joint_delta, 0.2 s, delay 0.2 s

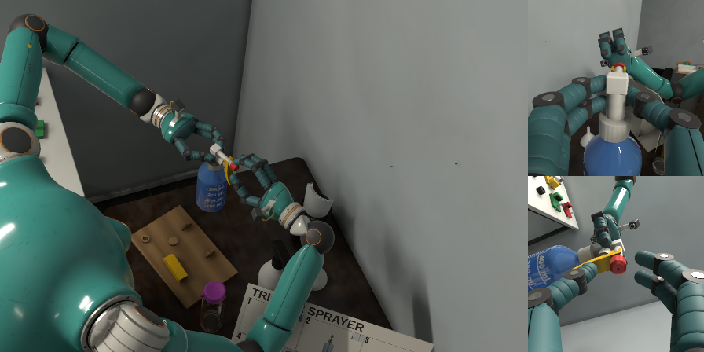R joints 51 28 -5 98 115 -76 -36, 465 -18 1065, -15 99 0, 30 5 95, 39, tips 0 -29 146, 12 28 147, -12 28 147. L joints 86 80 -89 118 46 36 123, 454 59 1054, 19 -98 9, -98 -19 1, 13, tips 0 16 145, 12 -15 146, -12 -14 146. Torso joints 443. Base. Camera -139 -644 2300, 43 39 -82, 78 -62 11

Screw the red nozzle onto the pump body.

R499444553495450445035501t500500500i500500500m500500500 L501501500500500500500487t500473486i500526486m500522489
